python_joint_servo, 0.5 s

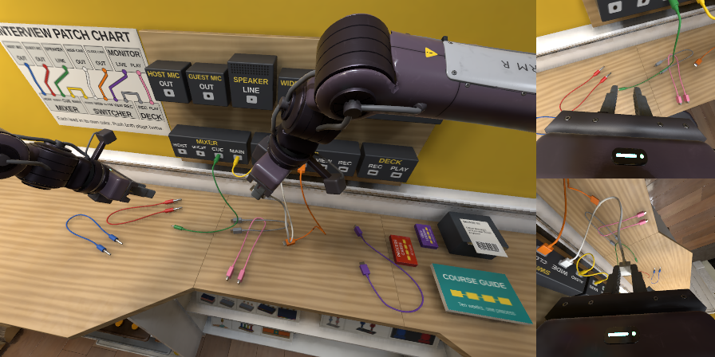R joints 115 34 -91 115 -71 12 123, 454 -3 321, 24 33 -91, -81 58 0, 19. L joints 80 77 -75 108 -61 1 87, 550 294 226, 47 -33 -82, -57 -82 0, 28. Torso joints 743. Base. Head -2 44. Camera 138 -2 658, 72 -3 -70, -4 -100 0
right.servo_j([2.015, 0.585, -1.595, 2.001, -1.236, 0.214, 2.140])
right.gripper.move(0.019)
left.servo_j([1.399, 1.337, -1.311, 1.886, -1.061, 0.025, 1.514])
left.gripper.move(0.028)
torso.move(0.743)
base.move(0.000, 0.000, 0.000)
head.move(-0.042, 0.768)

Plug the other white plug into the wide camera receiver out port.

right.servo_j([2.208, 0.492, -1.708, 1.879, -1.257, 0.267, 2.444])
right.gripper.move(0.000)
